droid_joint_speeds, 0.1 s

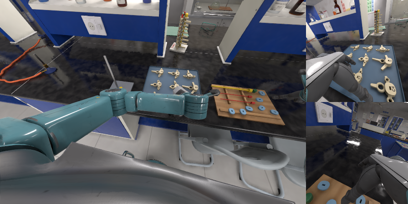R joints 42 40 -6 68 5 -75 86, 585 -596 79, 44 2 -90, 5 -100 0, 72, tips 15 -12 123, 16 106 124, 6 43 74. L joints 60 -2 -80 98 8 -112 135, 465 -66 83, 37 -33 -87, -67 -74 -1, 72, tips 15 12 123, 15 -105 124, 6 -44 74. Torso joints 361. Base. Head 13 55. Camera 121 17 506, 56 13 -82, 23 -97 0

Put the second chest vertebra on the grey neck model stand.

[0.05, -0.03, -0.03, -0.06, -0.03, 0.01, 0.00, 0.26, 0.000, 0.000, 0.000, 0.000, 0.000, 0.000, 0.000, 0.000, 0.000, 0.00, 0.02, 0.01, -0.03, 0.01, 0.04, -0.01, 0.25, 0.000, 0.000, 0.000, 0.000, 0.000, 0.000, 0.000, 0.000, 0.000, 0.000, -0.018, 0.280, -0.14, 0.00, 0.00]
